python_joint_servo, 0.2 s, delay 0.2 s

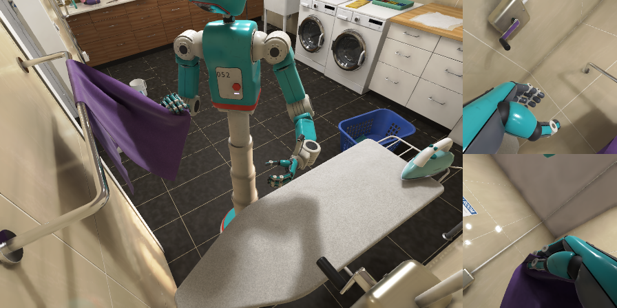R joints 7 8 2 116 124 -46 -88, 325 -57 1384, 59 80 4, -12 4 99, 0, tips 10 27 83, 17 34 83, 3 31 84, -8 28 81, -17 30 72. L joints 7 26 5 83 128 -38 -1, 397 190 1264, 37 -90 22, -93 -38 0, 35, tips 10 -8 82, 14 -54 83, 3 -54 82, -8 -54 80, -19 -56 72. Torso joints 671. Camera 816 242 1771, -65 -24 -72, -25 96 -9
right.servo_j([0.118, 0.143, 0.037, 2.031, 2.162, -0.801, -1.542])
right.gripper.move(0.000)
right.move_thumb(0.010, 0.027, 0.083)
right.move_index(0.017, 0.034, 0.083)
right.move_middle(0.003, 0.031, 0.084)
right.move_ring(-0.008, 0.028, 0.081)
right.move_little(-0.017, 0.030, 0.072)
left.servo_j([0.125, 0.454, 0.093, 1.454, 2.231, -0.668, -0.011])
left.gripper.move(0.035)
left.move_thumb(0.010, -0.008, 0.082)
left.move_index(0.014, -0.054, 0.083)
left.move_middle(0.003, -0.054, 0.082)
left.move_ring(-0.008, -0.054, 0.080)
left.move_little(-0.019, -0.056, 0.072)
torso.move(0.671)

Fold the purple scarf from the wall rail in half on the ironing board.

right.servo_j([0.203, 0.002, -0.260, 2.116, 1.948, -0.395, -1.295])
right.move_thumb(0.011, 0.042, 0.078)
right.move_index(0.013, 0.024, 0.079)
right.move_middle(0.003, 0.026, 0.081)
right.move_ring(-0.008, 0.029, 0.080)
right.move_little(-0.018, 0.030, 0.073)
left.servo_j([0.124, 0.454, 0.094, 1.456, 2.232, -0.669, -0.011])
left.gripper.move(0.036)
left.move_index(0.014, -0.054, 0.082)
left.move_middle(0.003, -0.055, 0.083)
